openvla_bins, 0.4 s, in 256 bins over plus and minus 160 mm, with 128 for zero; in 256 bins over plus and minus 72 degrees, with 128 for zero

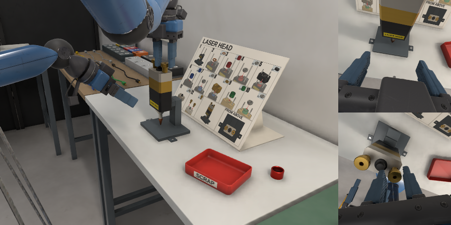R -12 -150 863, 0 92 40, 91 17 -38, 34. L -131 -50 863, 66 44 61, 49 36 -79, 94. Base. Camera 453, 0 -91 -40

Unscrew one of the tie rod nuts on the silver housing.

128 128 128 128 168 146 91 128 128 128 128 128 128 255 128 128 128
